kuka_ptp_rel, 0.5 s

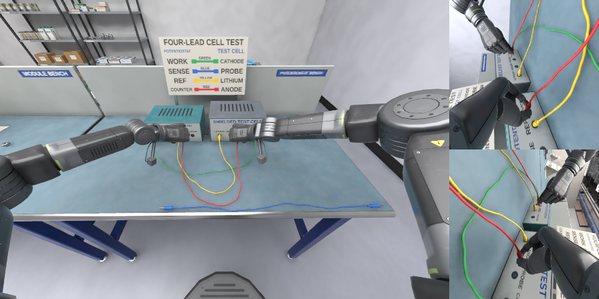R joints 108 24 -129 83 64 -8 -9, 648 -61 77, 69 -7 -72, 9 100 0, 1, tips 16 35 125, 16 58 126, 7 45 63, -10 43 56, -22 42 51. L joints 88 48 -96 87 85 -25 -56, 644 191 82, 70 10 -71, -14 99 0, 2, tips 15 -33 124, 16 -56 126, 6 -45 62, -10 -43 56, -22 -42 51. Torso joints 279. Base. Head 0 40. Camera 104 0 522, 73 0 -68, 0 -100 0

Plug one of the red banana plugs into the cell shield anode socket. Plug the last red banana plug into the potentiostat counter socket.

R: PTP_REL {A1 1.17, A2 -11.82, A3 -14.98, A4 -10.24, A5 1.89, A6 15.74, A7 7.78}
R: GRIP(0.0)
L: PTP_REL {A1 -6.75, A2 -6.86, A3 6.61, A4 -11.58, A5 16.58, A6 -2.96, A7 -25.24}
L: GRIP(0.0)
SET_torso({t1 1.1})
